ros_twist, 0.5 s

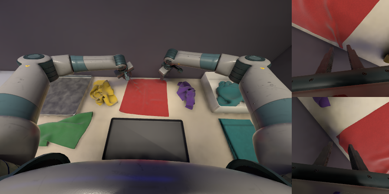R 746 -128 74, 35 0 -94, -66 71 -25, 50. L 743 167 67, 46 0 -89, -51 82 -26, 40. Base. Camera 129 2 678, 56 2 -83, 3 -100 0

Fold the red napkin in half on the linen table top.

right_twist: {linear: {x: -0.050, y: -0.001, z: 0.035}, angular: {x: -0.13, y: 0.08, z: 0.54}}
right_gripper: {position: 0.054}
left_twist: {linear: {x: -0.049, y: 0.005, z: 0.041}, angular: {x: -0.11, y: 0.12, z: 0.30}}
left_gripper: {position: 0.043}
cmd_vel: {linear: {x: 0.000, y: 0.000}, angular: {z: 0.000}}
